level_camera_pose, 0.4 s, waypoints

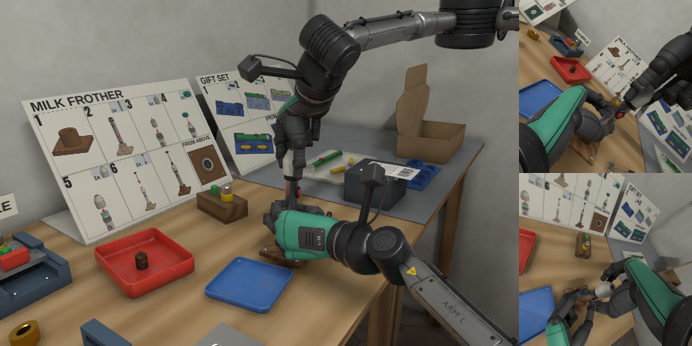R 50 215 632, 0 100 1, -23 0 97, 41, tips 15 19 125, 24 75 126, 7 75 126, -10 41 64, -22 39 57. L 47 294 626, -6 17 98, 100 0 6, 17, tips 15 -29 124, 24 -60 126, 7 -61 125, -10 -43 56, -22 -41 51. Base. Camera 383, -1 34 94, 100 2 0
R513554408500600501477500597041t500500500i500500500m500500500r500500500l500500500 L512573407494517598600500506017t500500500i500500500m500500500r500500500l500500500 B500500500

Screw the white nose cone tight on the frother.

R513553408500600500475500597041r500500503l501500503 L512573407494518598600500506001t503481494i498512496m499506498r501501501l501501501
